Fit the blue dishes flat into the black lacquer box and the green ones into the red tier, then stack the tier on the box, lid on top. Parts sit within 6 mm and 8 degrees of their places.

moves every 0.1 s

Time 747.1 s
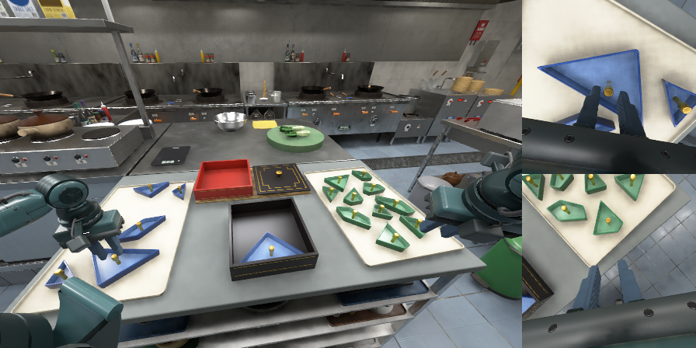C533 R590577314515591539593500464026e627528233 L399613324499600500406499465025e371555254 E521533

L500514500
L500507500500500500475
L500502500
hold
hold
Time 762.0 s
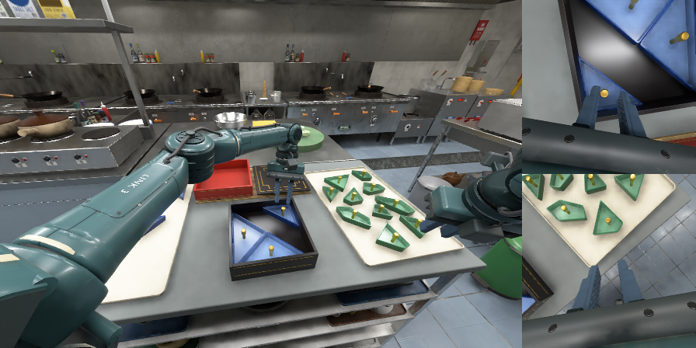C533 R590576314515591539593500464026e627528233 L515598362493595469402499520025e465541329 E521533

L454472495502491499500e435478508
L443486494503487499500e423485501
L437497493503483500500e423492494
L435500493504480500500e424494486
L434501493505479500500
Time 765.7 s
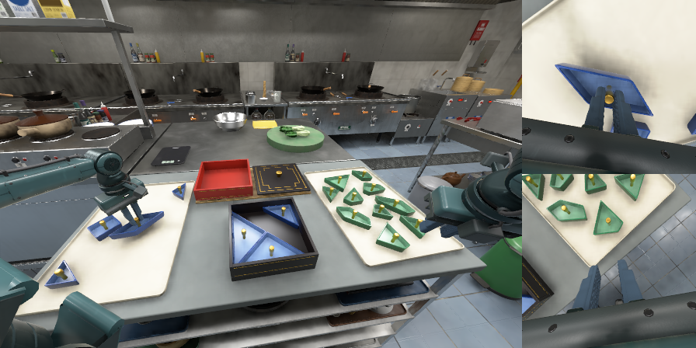C533 R590577314515591539593500464026e627528233 L401608352500600501446501416012e375544281 E521533

L524449503499503500500
L543464505499508500500
L557482506499512500500
Re500500499 L565494506500516500500e518487535
L567499507500518499500
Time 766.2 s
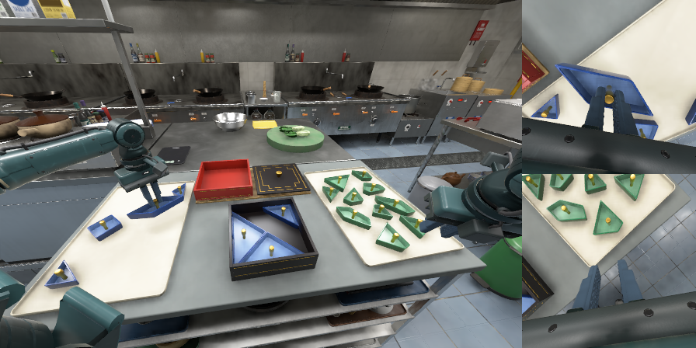C533 R590577314515591539593500464026e627528233 L424593354499600500433500426012e380540293 E521533

L566499507500520499500
L566501506500521500500
L566500507500522500500
L565500507500522499500
L565500507500521499500e544490534
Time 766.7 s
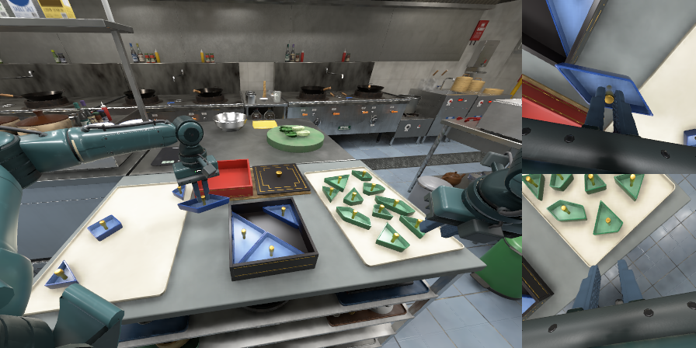C533 R590577314515591539593500464026e627528233 L458592358499600500410499457012e398534313 E521533

L565500507501520499500e547490531
L565499507501518500500e551492528
L562501506500515500500
L548503505500510499500
L532506503500506499500
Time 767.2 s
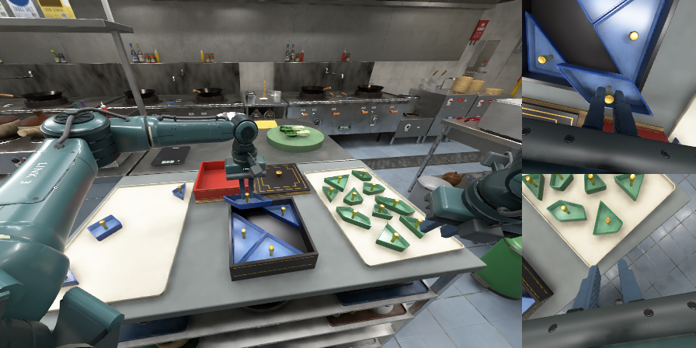C533 R590577314515591539593500464026e627528233 L488593361499600500401499484012e423531326 E521533

L516505502501503499500
hold
hold
hold
hold
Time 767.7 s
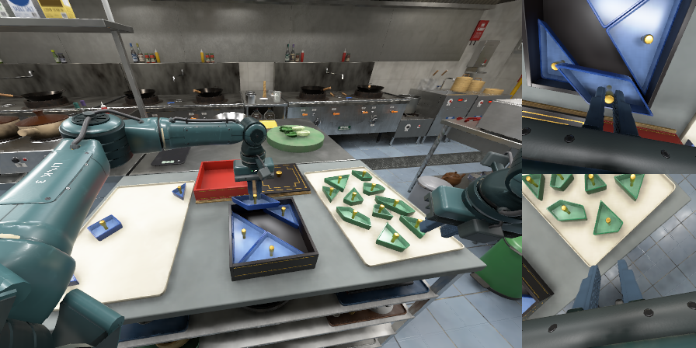C533 R590576314515591539593500464026e627528233 L494594361500600500401500488012e427532328 E521533

L500503500500500501500
L499507500500499502500
L499514500
L500520501
L500521500
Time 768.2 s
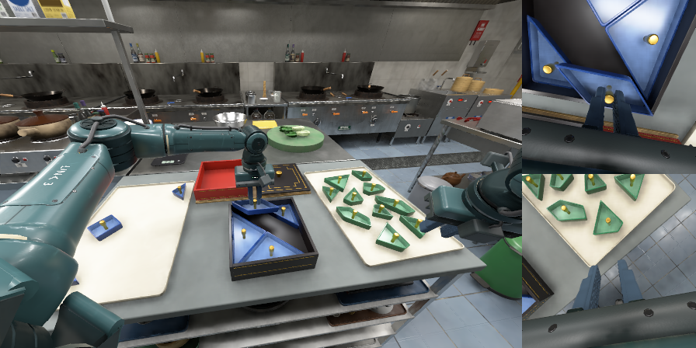C533 R590576314515591539593500464026e627528233 L494600362498600500401498487012e428534328 E521533

L500517500e502504501
L499514500
L499512500
L499513501
L499512502
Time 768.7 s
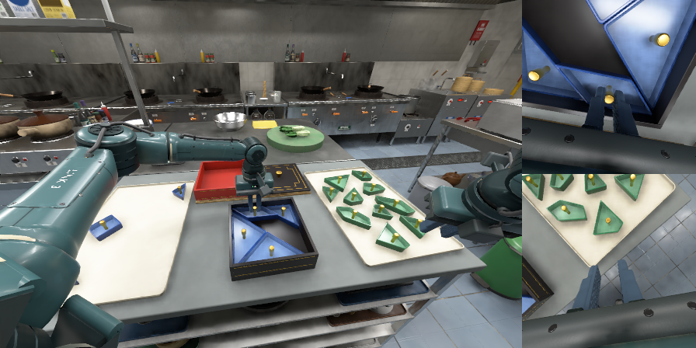C533 R590577314515591539593500464026e627528233 L494609362499600500401499487012e428537329 E521533

L500510501
L500506500
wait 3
L500501500
L501500500
hold
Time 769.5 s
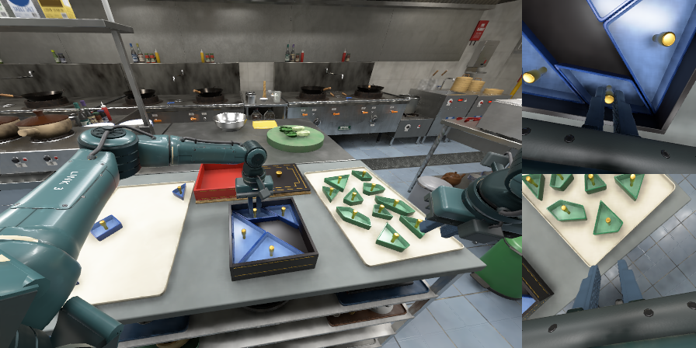C533 R590577314515591539593500464026e627528233 L494610362499600501401499487012e429539329 E521533

L501501500500501500514
L500501500500501500513
L500500500
hold
L500496500
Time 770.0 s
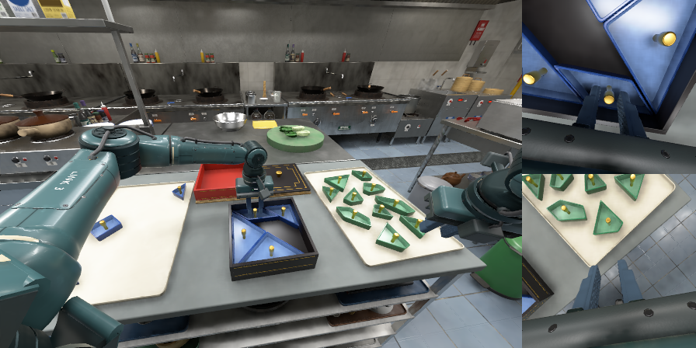C533 R590577314515591539593500464026e627528233 L494611362499600500401499488025e429539329 E521533

L500481500
L497464499500499500500
L484458493500495500500e480479492
L467464486500490500500
L452478481500482500500
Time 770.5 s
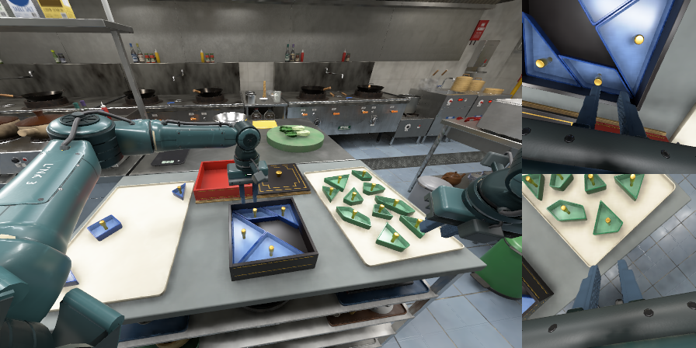C533 R590577314515591539593500464026e627528233 L487595359499600501402499481025e420531325 E521533

L443492477501475501500
L439500475501470501500
L439501474501466501500
L440501475500464501500
L439500475500461502500
